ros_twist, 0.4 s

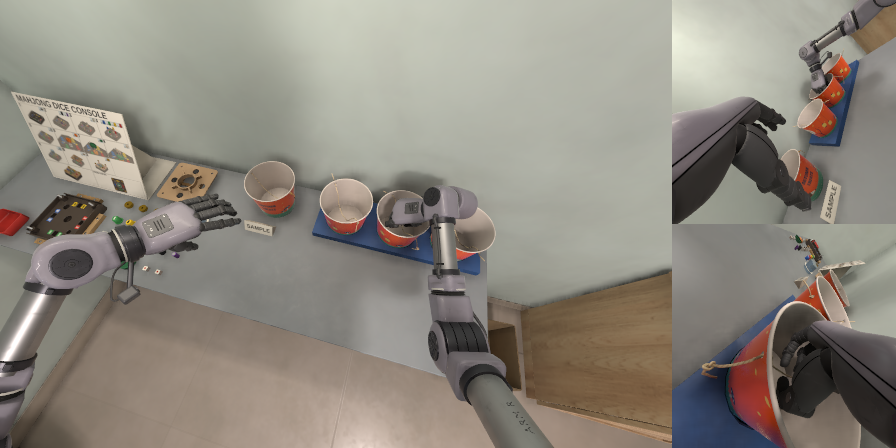R 604 -207 874, 23 -9 -97, 14 99 -6, 5, tips 15 32 108, 22 61 109, 5 44 74, -11 40 66, -27 38 60. L 469 270 1096, 42 -19 -89, -43 82 -38, 96, tips 15 12 123, 26 -105 124, 5 -106 125, -16 -106 122, -39 -101 104. Base. Head 0 62. Camera 224 0 1596, 47 0 -88, 0 -100 0

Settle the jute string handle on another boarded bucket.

right_twist: {linear: {x: 0.000, y: 0.000, z: 0.000}, angular: {x: 0.00, y: 0.00, z: 0.00}}
right_gripper: {position: 0.000}
right_thumb: {thumb_x: 0.000, thumb_y: 0.012, thumb_z: 0.000}
right_index: {index_x: -0.001, index_y: -0.014, index_z: 0.001}
right_middle: {middle_x: 0.000, middle_y: 0.000, middle_z: 0.000}
right_ring: {ring_x: 0.000, ring_y: 0.000, ring_z: 0.000}
right_little: {little_x: 0.000, little_y: 0.000, little_z: 0.000}
left_twist: {linear: {x: 0.000, y: 0.000, z: 0.000}, angular: {x: 0.00, y: 0.00, z: 0.00}}
left_gripper: {position: 0.096}
left_thumb: {thumb_x: 0.000, thumb_y: 0.000, thumb_z: 0.000}
left_index: {index_x: 0.000, index_y: 0.000, index_z: 0.000}
left_middle: {middle_x: 0.000, middle_y: 0.000, middle_z: 0.000}
left_ring: {ring_x: 0.000, ring_y: 0.000, ring_z: 0.000}
left_little: {little_x: 0.000, little_y: 0.000, little_z: 0.000}
cmd_vel: {linear: {x: 0.000, y: 0.000}, angular: {z: 0.000}}
head: {pan: 0.00, tilt: 0.00}
